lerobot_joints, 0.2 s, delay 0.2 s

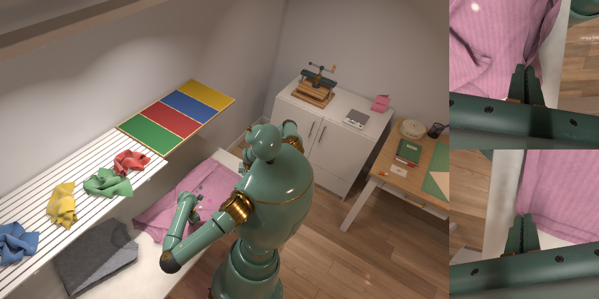R joints 56 62 -91 133 81 -93 -18, 264 -241 828, -7 1 -100, 86 51 -5, 2. L joints 36 63 -53 138 101 -110 -3, 290 237 904, -4 -11 -99, -97 24 2, 3. Torso joints 351. Base. Camera -282 897 2302, 38 -60 -70, -80 -60 8
{"right_j1.pos": 55.9, "right_j2.pos": 62.3, "right_j3.pos": -91.5, "right_j4.pos": 133.2, "right_j5.pos": 81.5, "right_j6.pos": -92.7, "right_j7.pos": -17.7, "right_grip.pos": 2, "left_j1.pos": 36.5, "left_j2.pos": 63.4, "left_j3.pos": -52.8, "left_j4.pos": 138.5, "left_j5.pos": 100.8, "left_j6.pos": -109.9, "left_j7.pos": -2.6, "left_grip.pos": 2, "t1.pos": 351.1, "forward.pos": 0.0, "left.pos": 0.0, "turn_left.pos": 0.0}

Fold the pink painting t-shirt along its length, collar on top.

{"right_j1.pos": 59.6, "right_j2.pos": 61.4, "right_j3.pos": -89.1, "right_j4.pos": 129.0, "right_j5.pos": 91.5, "right_j6.pos": -93.9, "right_j7.pos": -8.3, "right_grip.pos": 1, "left_j1.pos": 37.4, "left_j2.pos": 66.7, "left_j3.pos": -47.7, "left_j4.pos": 136.3, "left_j5.pos": 104.4, "left_j6.pos": -104.0, "left_j7.pos": -6.6, "left_grip.pos": 1, "t1.pos": 351.1, "forward.pos": 0.2, "left.pos": -0.2, "turn_left.pos": 0.0}
